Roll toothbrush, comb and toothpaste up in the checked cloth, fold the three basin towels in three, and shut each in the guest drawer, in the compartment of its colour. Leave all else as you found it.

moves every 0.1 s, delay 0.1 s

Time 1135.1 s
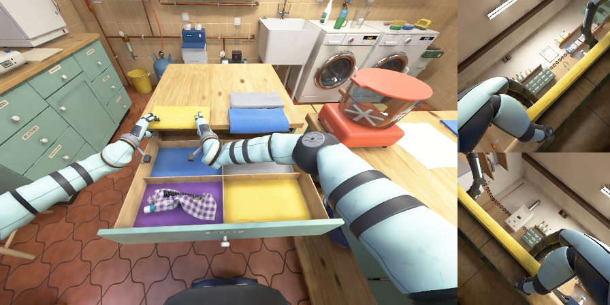C550 R474605369473560576486420558036t513515604i518564605m503563605e547559297 L426603371521562576483579441037t513486605i518436606m503437605e383576260 E497534

R501495498t500509500i500495500 L502494498t500491500i500506500
R502495498t500504500i500495500m500495500 L502494497t500496500i500507500m500506500
R502496498t500504500i500495500m500495500 Lt499500500i500502500m500501500
Rt500501500i500498500m500499500 Lt500496499i500505499m500502499
R501498499t500505498i500496499m500498499 Lt500491498i500507498m500503499
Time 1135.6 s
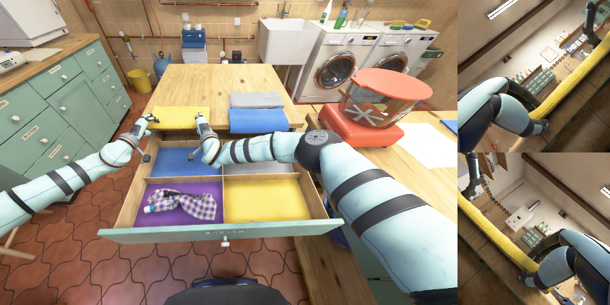C550 R474604369473560576486420558020t513523605i518556605m503556605e548558297 L426601370521562576483579441021t513477605i518444606m503443606e383575259 E497534

Rt500510497i500494498m500497499 Lt501489497i500508498m500505499
R501498500t500511497i500493498 L501497499
Lt500493498i500506498
R501498499t500505499 L502497499m500503499
Rm500498500
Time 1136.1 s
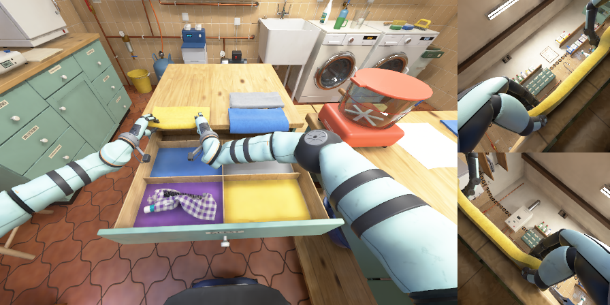C550 R474604369473560576486420558009t513530603i518552604m503553604e548558297 L426601371521562576483579441011t514471603i518448605m503446605e383575260 E497534

Rt500505499i499495499 Lt500494498
Li500505499
Rm500498499
Rt500506498i500494498m500497499
hold
Lt499494498m500502499
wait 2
R500492500497500499500e496491501 L501491500498499501500
R499485502494501499500e496483502 L501485502495498502500
